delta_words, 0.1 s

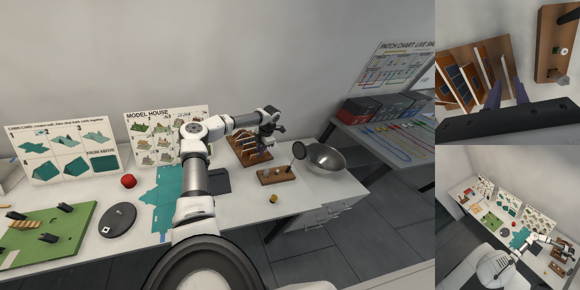R 228 567 538, 0 100 0, 34 0 -94, 26. Base. Camera 652, 0 70 71, 100 0 0

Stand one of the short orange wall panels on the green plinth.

R down 24 near 1 close 5 B500500500
